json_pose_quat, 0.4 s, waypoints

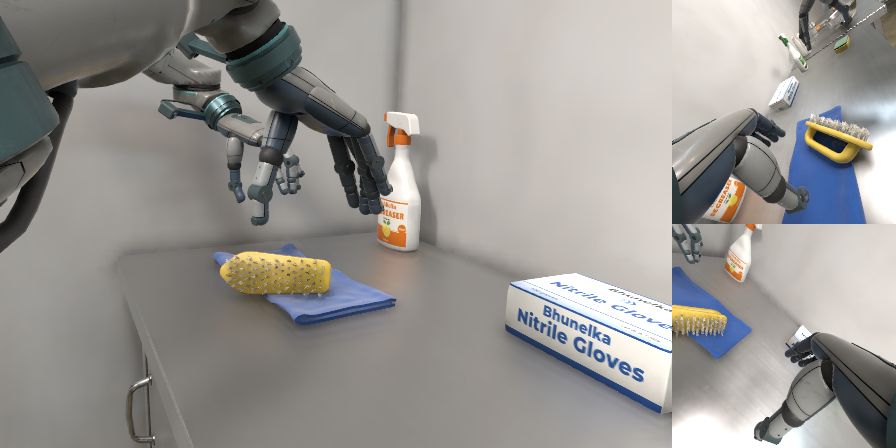R 540 -8 182, 0 3 -100, 97 25 1, 93, tips 15 -10 122, 21 103 119, 4 105 123, -12 105 120, -28 102 98. L 569 338 142, 15 -16 -98, -63 75 -22, 79, tips 15 -1 122, 21 -94 122, 4 -97 123, -12 -95 119, -28 -96 101. Camera 378 -497 276, 35 91 -21, 94 -35 3
{"right": {"position": [0.540, -0.008, 0.182], "rotation": [0.006, -0.611, -0.791, -0.012], "gripper": 0.093, "thumb": [0.015, -0.010, 0.122], "index": [0.021, 0.103, 0.119], "middle": [0.004, 0.105, 0.123], "ring": [-0.012, 0.105, 0.120], "little": [-0.028, 0.102, 0.098]}, "left": {"position": [0.569, 0.338, 0.142], "rotation": [0.046, -0.342, 0.933, -0.101], "gripper": 0.079, "thumb": [0.015, -0.001, 0.122], "index": [0.021, -0.094, 0.122], "middle": [0.004, -0.097, 0.123], "ring": [-0.012, -0.095, 0.119], "little": [-0.028, -0.096, 0.101]}}

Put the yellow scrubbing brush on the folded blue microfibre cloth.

{"right": {"position": [0.536, -0.019, 0.184], "rotation": [0.001, -0.611, -0.792, -0.004], "index": [0.021, 0.103, 0.120], "ring": [-0.012, 0.106, 0.119]}, "left": {"position": [0.568, 0.313, 0.138], "rotation": [0.037, -0.203, 0.969, -0.137], "gripper": 0.076, "thumb": [0.015, -0.004, 0.122], "index": [0.021, -0.092, 0.122], "middle": [0.004, -0.094, 0.123], "ring": [-0.012, -0.091, 0.119], "little": [-0.028, -0.091, 0.103]}}
